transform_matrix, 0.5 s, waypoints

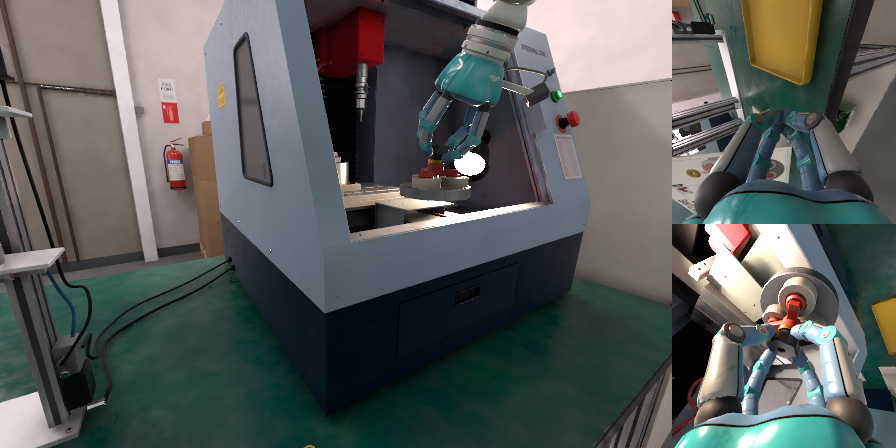R 446 -443 367, 44 1 -90, -4 100 -1, 31, tips 0 -23 122, 19 0 123, 0 22 122, -22 0 122. L 264 167 53, 79 -4 -61, -47 -68 -56, 0, tips 0 5 122, 5 0 124, 0 -5 124, -4 0 124. Base. Head -34 14. Camera 154 -54 366, 80 -55 -25, -57 -82 0
right matrix: -0.899 -0.040 0.436 0.446 -0.040 0.999 0.008 -0.443 -0.436 -0.010 -0.900 0.367; gripper: 0.031; thumb: 0.000 -0.023 0.122; index: 0.019 0.000 0.123; middle: 0.000 0.022 0.122; ring: -0.022 0.000 0.122
left matrix: 0.398 -0.466 0.790 0.264 -0.728 -0.685 -0.037 0.167 0.559 -0.560 -0.612 0.053; gripper: 0.000; thumb: 0.000 0.005 0.122; index: 0.005 0.000 0.124; middle: 0.000 -0.005 0.124; ring: -0.004 0.000 0.124
base: 0.000 0.000 0.000
head: -0.601 0.248

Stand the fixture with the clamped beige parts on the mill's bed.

right matrix: -0.878 0.214 0.427 0.547 0.187 0.977 -0.106 -0.512 -0.440 -0.013 -0.898 0.367; gripper: 0.016; thumb: 0.001 0.006 0.103; index: -0.021 0.000 0.089; middle: 0.006 -0.018 0.087; ring: 0.013 0.001 0.100
left matrix: 0.398 -0.466 0.791 0.264 -0.727 -0.685 -0.038 0.168 0.559 -0.560 -0.611 0.053; thumb: 0.000 -0.024 0.096; index: -0.036 0.000 0.079; middle: 0.000 0.036 0.078; ring: 0.036 0.000 0.078
head: -0.599 0.249
